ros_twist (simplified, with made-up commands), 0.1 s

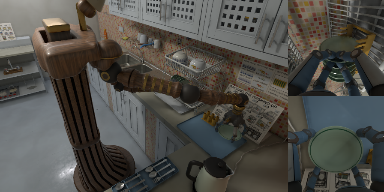R 779 -650 80, 1 1 -100, 68 73 2, 153, tips 0 -86 179, 85 -1 179, 0 87 179, -88 0 179. L 838 -39 152, 93 23 -30, -8 -66 -75, 12, tips 0 14 177, 13 0 178, -2 -18 179, -15 -3 178. Base. Camera -224 -1110 980, 44 72 -54, 85 -52 0

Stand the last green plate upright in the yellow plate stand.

right_twist: {linear: {x: -0.060, y: 0.156, z: 0.096}, angular: {x: 0.44, y: -0.30, z: 0.16}}
right_gripper: {position: 0.138}
right_thumb: {thumb_x: 0.000, thumb_y: 0.000, thumb_z: 0.000}
right_index: {index_x: 0.000, index_y: 0.000, index_z: 0.000}
right_middle: {middle_x: 0.000, middle_y: 0.000, middle_z: 0.000}
right_ring: {ring_x: 0.000, ring_y: 0.000, ring_z: 0.000}
left_twist: {linear: {x: -0.039, y: -0.015, z: 0.013}, angular: {x: 0.00, y: 0.00, z: 0.00}}
left_gripper: {position: 0.021}
left_thumb: {thumb_x: 0.000, thumb_y: 0.037, thumb_z: 0.007}
left_index: {index_x: 0.035, index_y: 0.005, index_z: 0.006}
left_middle: {middle_x: 0.007, middle_y: -0.025, middle_z: 0.002}
left_ring: {ring_x: -0.025, ring_y: 0.006, ring_z: 0.002}
cmd_vel: {linear: {x: 0.000, y: 0.000}, angular: {z: 0.00}}
